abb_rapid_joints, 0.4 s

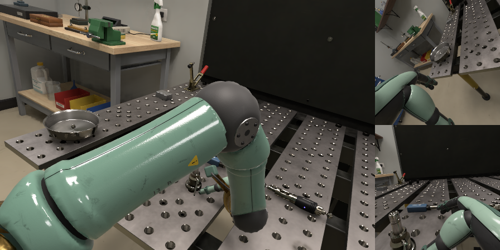R joints 147 54 -50 96 -63 52 80, 374 -504 22, 73 32 -61, 49 -86 14, 81, tips 12 -11 103, 20 88 105, 5 90 106. L joints 141 -1 76 110 99 72 -72, 324 -57 124, 0 0 -100, -100 0 0, 81, tips 13 10 103, 18 -89 104, 3 -89 105. Torso joints 563. Camera -74 -289 395, 87 -23 -44, -20 -97 13
T_ROB_R: MoveAbsJ [147.5,54.2,-50.3,96.3,-62.6,52.4,80.3], vmax, fine, tool0;
T_ROB_R: g_MoveTo 80.6;
T_ROB_R: Set_thumb [12.2,-10.6,103.0];
T_ROB_R: Set_index [20.1,87.7,104.8];
T_ROB_R: Set_middle [5.4,89.5,105.5];
T_ROB_L: MoveAbsJ [140.9,-1.3,75.9,109.7,98.5,72.1,-72.0], vmax, fine, tool0;
T_ROB_L: g_MoveTo 80.6;
T_ROB_L: Set_thumb [12.7,10.3,103.3];
T_ROB_L: Set_index [17.8,-89.0,104.3];
T_ROB_L: Set_middle [3.5,-89.5,105.3];
Set_torso [562.9];

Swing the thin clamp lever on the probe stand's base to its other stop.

T_ROB_R: MoveAbsJ [146.9,53.9,-48.5,98.3,-60.2,52.2,77.4], vmax, fine, tool0;
T_ROB_R: Set_thumb [12.3,-10.7,103.0];
T_ROB_R: Set_index [20.1,88.9,104.5];
T_ROB_R: Set_middle [5.3,89.7,105.5];
T_ROB_L: MoveAbsJ [140.9,-1.2,76.0,109.7,98.5,72.0,-72.0], vmax, fine, tool0;
